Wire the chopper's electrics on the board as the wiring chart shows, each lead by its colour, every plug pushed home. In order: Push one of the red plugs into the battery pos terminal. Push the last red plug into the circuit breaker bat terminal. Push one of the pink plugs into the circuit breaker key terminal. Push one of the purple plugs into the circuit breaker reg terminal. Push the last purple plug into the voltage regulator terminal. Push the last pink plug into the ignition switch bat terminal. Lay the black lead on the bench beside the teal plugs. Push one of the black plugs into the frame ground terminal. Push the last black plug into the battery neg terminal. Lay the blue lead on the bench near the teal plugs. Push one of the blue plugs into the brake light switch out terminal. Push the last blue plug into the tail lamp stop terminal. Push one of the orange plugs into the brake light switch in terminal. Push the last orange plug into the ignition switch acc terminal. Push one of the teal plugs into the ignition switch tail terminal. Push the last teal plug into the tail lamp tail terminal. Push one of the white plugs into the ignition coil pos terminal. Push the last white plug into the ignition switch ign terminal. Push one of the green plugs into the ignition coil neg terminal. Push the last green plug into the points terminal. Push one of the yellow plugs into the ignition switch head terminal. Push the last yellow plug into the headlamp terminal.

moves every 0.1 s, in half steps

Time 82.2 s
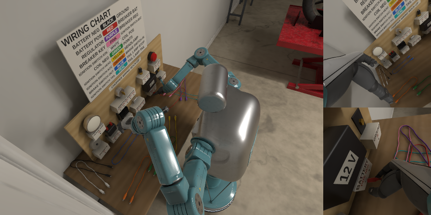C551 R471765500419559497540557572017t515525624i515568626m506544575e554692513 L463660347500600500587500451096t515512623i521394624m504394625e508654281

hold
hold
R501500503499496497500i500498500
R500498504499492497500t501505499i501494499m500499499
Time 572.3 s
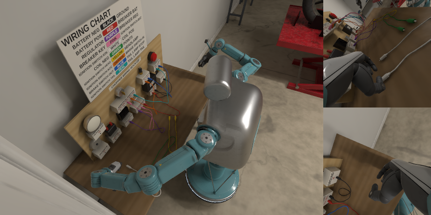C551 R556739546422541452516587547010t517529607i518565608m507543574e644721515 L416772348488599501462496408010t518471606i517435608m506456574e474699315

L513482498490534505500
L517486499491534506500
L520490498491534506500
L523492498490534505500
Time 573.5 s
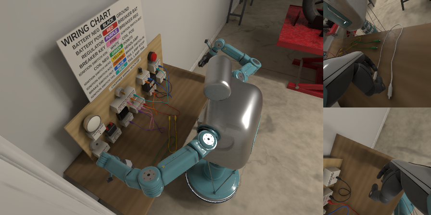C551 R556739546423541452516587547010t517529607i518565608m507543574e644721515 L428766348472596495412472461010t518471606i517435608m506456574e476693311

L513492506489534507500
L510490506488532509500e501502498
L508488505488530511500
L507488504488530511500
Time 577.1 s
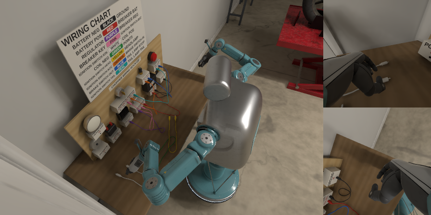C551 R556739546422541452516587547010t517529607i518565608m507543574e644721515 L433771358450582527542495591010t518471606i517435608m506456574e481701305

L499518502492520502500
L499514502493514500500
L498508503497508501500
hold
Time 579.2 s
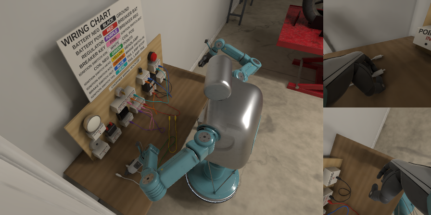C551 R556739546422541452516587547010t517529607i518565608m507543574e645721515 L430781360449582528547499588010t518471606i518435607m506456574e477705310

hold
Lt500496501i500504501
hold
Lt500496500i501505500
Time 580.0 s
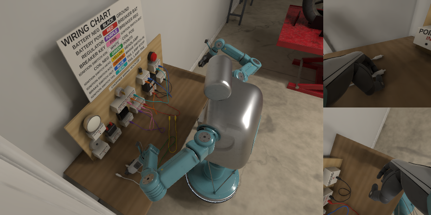C551 R556739546422541452516587547010t517529607i518565608m507543574e645721515 L430781360449582528547499588003t518467607i519441608m506456574e477705310

Lt500497497i501504497m500500497
Lt500494497i501506497m500500497
Lm500500497
Lt501494498i501506498m500500497
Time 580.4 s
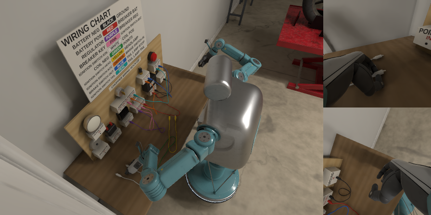C551 R556739546422541452516587547010t517529607i518565608m507543574e645721515 L430782360450582528547499588002t518466605i519443607m507456571e477706310

Lt500494498m500500497
Lm500500497
Li501506498m500500497
hold
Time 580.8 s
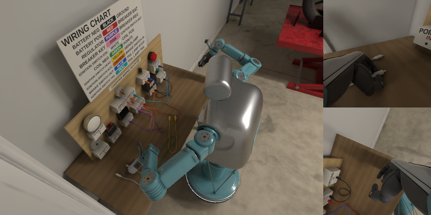C551 R556739546422541452516587547010t517529607i518565608m507543574e645721515 L430782360450582528547499588001t518466606i519443607m507456567e477705310

L500492500t501493497m500500497
L500476500
L496462507504500498500t500494497m500499498
L492458516512502491500t500497499i500503498m500499498
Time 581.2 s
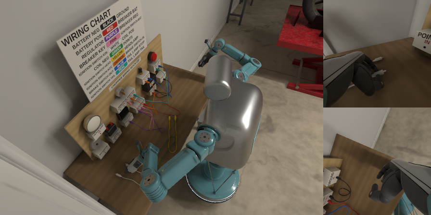C551 R556739546422541452516587547010t517529607i518565608m507543574e645721515 L430777361450582529547498588001t518465606i519443608m507456564e479704308

L486464538517504487500t500498499i500503499m500499500
L480472563521504485500m500500501
L475478581522504483500
L478480588522504483500m500500501
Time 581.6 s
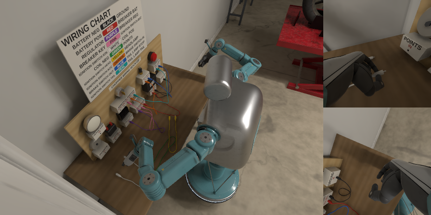C551 R556739546422541452516587547010t517529607i518565608m507543574e645721515 L426771373460582542548480585002t518466606i518442608m507455564e476701311

L491484586522504483500t501497499i501504498
L504488580524502484500t501496498i501505497
L510492579525500483500t501495498m500500499e477490537
L507494580525498483500t501496498
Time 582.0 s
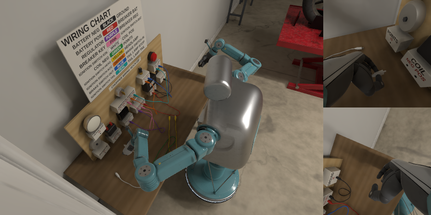C551 R556739546423541452516587547010t517529607i518565608m507543574e644721515 L426768391471578556546460579002t518466606i519443608m507455564e471700319

L491496572521500485500t500497499i500503498
L471498555517500487500
L462500535510500492500m500500501
L466500521t501496498i501504498
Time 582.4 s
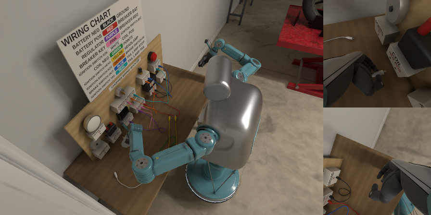C551 R556739546422541452516587547010t517529607i518565608m507543574e644721515 L422768404477573565541447574002t518466606i518443608m507455564e467700327

L476500511i501505498m500500499
Lt501497499i501503499m500500499
Lm500500501
hold
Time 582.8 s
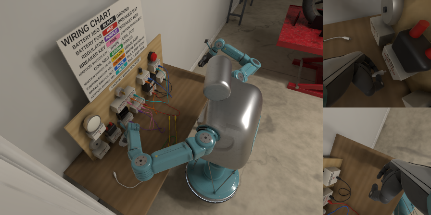C551 R556739546423541452516587547010t517529607i518565608m507543574e644721515 L419768405477572565541447574002t518466606i519443608m507455564e466700329

Li500503498
hold
hold
hold
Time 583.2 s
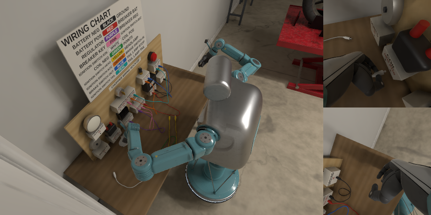C551 R556739546422541452516587547010t517529607i518565608m507543574e644721515 L419768405477572565541447574002t518466606i518443608m507455565e466700329

hold
hold
hold
L497500505499498497500i501504498
L495500508498494496500t501496498m500500499
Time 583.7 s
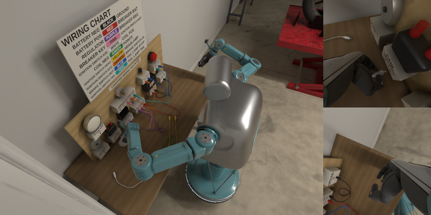C551 R556739546422541452516587547010t517529607i518565608m507543574e644721515 L419768406477573565540446574002t518466606i519443608m507455565e466700329

L495500508498494496500t501495498i501505498
L496500507498494496500m500500498
L496500507498494496500
L494500506498494496500
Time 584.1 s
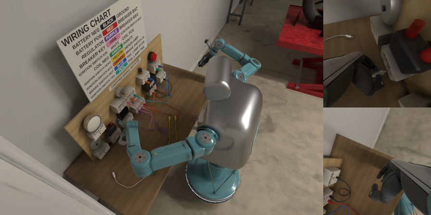C551 R556739546422541452516587547010t517529607i518565608m507543574e644721515 L417768407476575562535447577002t518466606i519443608m507455563e465700333

L494500506
L494502506
L491502506
L491500506
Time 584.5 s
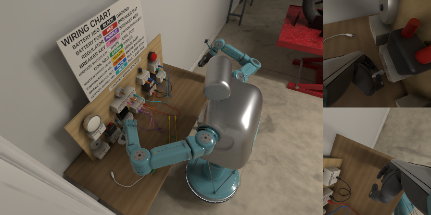C551 R556739546423541452516587547010t517529607i518565608m507543574e644721515 L416768408477575562534447578001t518465606i519443608m507455563e464700335

Li501505497
L496500502t501494498i501506497
Lt501493497i501507496
Lt501492497i501508496
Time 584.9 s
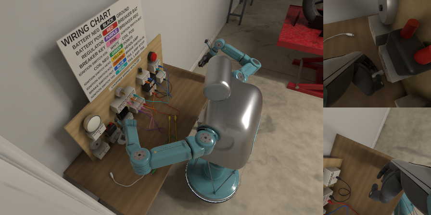C551 R556739546422541452516587547010t517529607i518565608m507543574e644721515 L416768408477575562534447578001t518465606i518443608m507455563e464700336

Lt502491496i502509495
hold
Li502510495
hold
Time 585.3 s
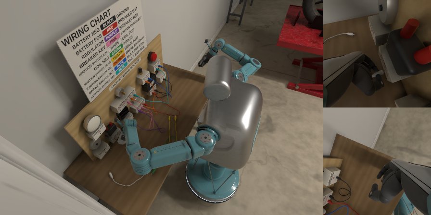C551 R556739546422541452516587547010t517529607i518565608m507543574e644721515 L416768408477575562534447578001t518465606i519443608m507455563e464700336

hold
hold
hold
hold
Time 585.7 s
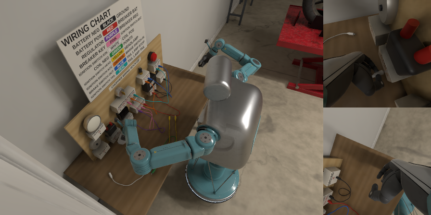C551 R556739546422541452516587547010t517529607i518565608m507543574e644721515 L416768408477575562534447578001t518465606i519444608m507455563e464700336

hold
hold
L495498504t502488494i502512492
L491498506t503482490i504517488m500500501
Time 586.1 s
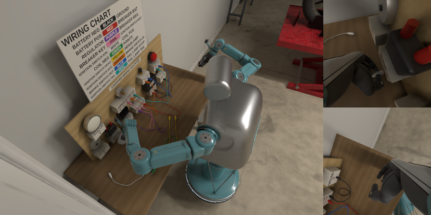C551 R556739546422541452516587547010t517529607i518565608m507543574e644721515 L416768408477575562533447578001t518465606i520443608m507455563e464700336

L489498507t503480488i503519486
L489500507i504520486m500499500
L489500507t504480488m500500499
L488500509
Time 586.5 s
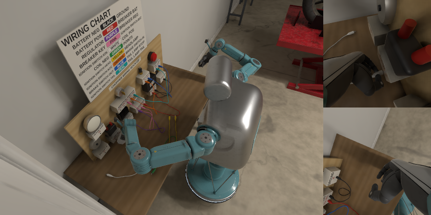C551 R556739546422541452516587547010t517529607i518565608m507543574e644721515 L415768409477575562533447578001t517465606i518443608m507455563e464700337

L485498509
L484498511
hold
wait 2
L491498506t503483491i504517489
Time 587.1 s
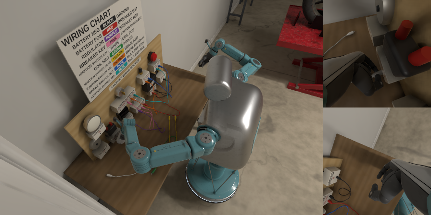C551 R556739546422541452516587547010t517529607i518565608m507543574e644721515 L414768409477575561533447578000t517464605i518443608m507455562e463700337

L495498504t503485492i503516490
L498498503t503486493i503514492
L501498503t503487493i503513492
L501498503t502488494i502513493
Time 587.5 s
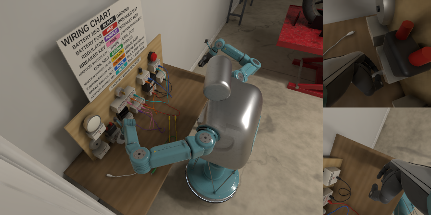C551 R556739546422541452516587547010t517529607i518565608m507543574e644721515 L414768409476575562534447578000t517464606i518443608m507455562e463700337

L501498503500500500500t502489494i502512493
hold
Lt501490495i498512492
hold
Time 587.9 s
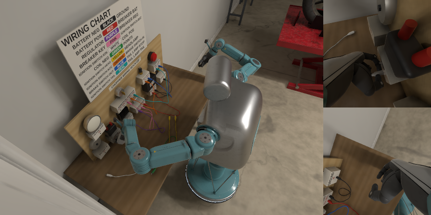C551 R555739546423541452516587547010t517529607i518565608m507543574e644721515 L414768409476576561533447578000t517465606i528443610m507455562e463700337

Lt502490495
Lt503490495
L501496506i494512491
L503496502t504490495
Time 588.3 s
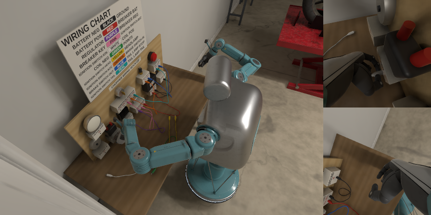C551 R556739546422541452516587547010t517529607i518565608m507543574e644721515 L414768409476575561533447578000t516464606i522442609m507455562e463700337

L507498500
L508500495i501511493
hold
hold
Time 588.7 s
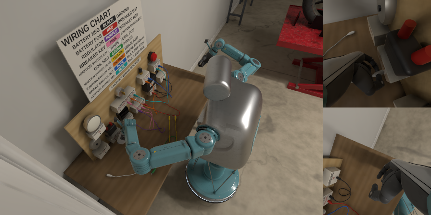C551 R556739546423541452516587547010t517529607i518565608m507543574e644721515 L415768409476575562533447578001t519465606i522443609m507455562e464700336

hold
hold
Lt500495498i498507496
Lt499500500i499500500
Lt500501500i500499500
